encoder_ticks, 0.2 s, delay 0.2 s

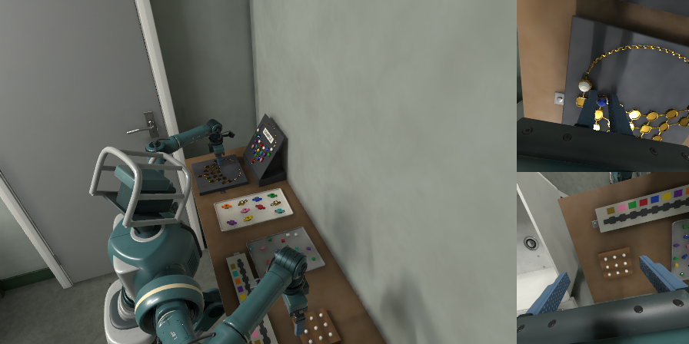R joints -10 123 30 112 -53 92 -145, 353 -326 237, 0 0 -100, 0 100 0, 110. L joints 89 87 -90 69 -90 89 -19, 364 653 38, 1 0 -100, 0 -100 0, 19. Torso joints 254. Base. Camera 157 -792 1124, 21 75 -63, 95 -31 -5
1935,3451,2388,3324,1443,3097,394,110,3066,3041,1025,2828,1028,3063,1835,19,254,0,0,2048

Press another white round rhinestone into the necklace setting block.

1935,3451,2388,3324,1443,3097,394,110,3083,3043,1045,2839,1016,3098,1838,19,254,0,0,2048
